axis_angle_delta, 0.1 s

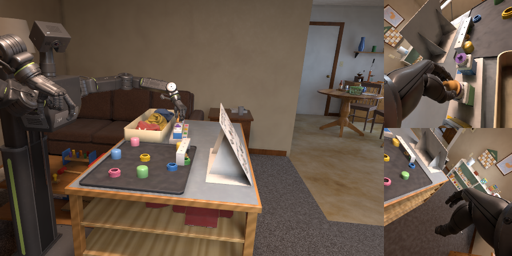R 384 -472 333, 0 0 -100, 96 29 0, 56, tips 13 5 105, 20 74 105, 5 74 105, -9 34 55, -18 33 50. L 596 413 123, 0 -3 -100, -74 67 -2, 20, tips 12 -22 104, 20 -55 106, 5 -55 105, -9 -36 47, -18 -35 42. Base. Camera 839 -1154 521, -10 96 -27, 99 11 4

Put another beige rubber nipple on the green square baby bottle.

right position: 0.0 0.0 0.0; gripper: 5.6; thumb: 0.0 0.0 0.0; index: 0.0 0.0 0.0; ring: 0.0 0.0 0.0; little: 0.0 0.0 0.0
left position: 0.0 0.0 -0.2; gripper: 0.6; thumb: 0.1 -1.4 -0.4; index: -0.1 0.8 -0.2; middle: 0.0 0.6 -0.2; ring: 0.0 0.0 0.0; little: 0.0 0.0 0.0
base: 0.0 0.0 0.0
